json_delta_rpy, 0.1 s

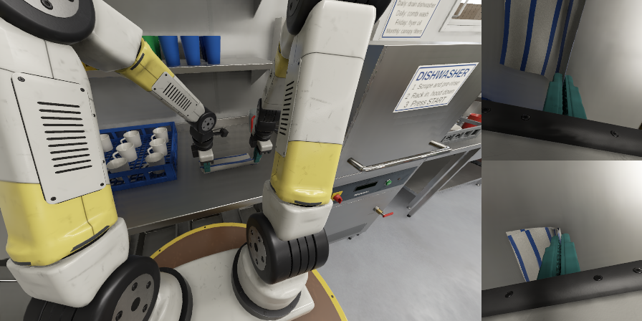R 510 -271 70, 27 1 -96, -96 -1 -27, 3. L 506 -46 71, 27 0 -96, -96 -1 -27, 3. Camera -53 -26 516, 77 -23 -60, -29 -96 0

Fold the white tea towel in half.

{"right": {"position": {"x": -12.3, "y": -0.1, "z": -11.1}, "rotation": {"roll": 0.0, "pitch": 1.1, "yaw": 0.1}, "grip": 0.00}, "left": {"position": {"x": -13.2, "y": 0.1, "z": -11.4}, "rotation": {"roll": -0.4, "pitch": 1.3, "yaw": -0.2}, "grip": 0.05}}
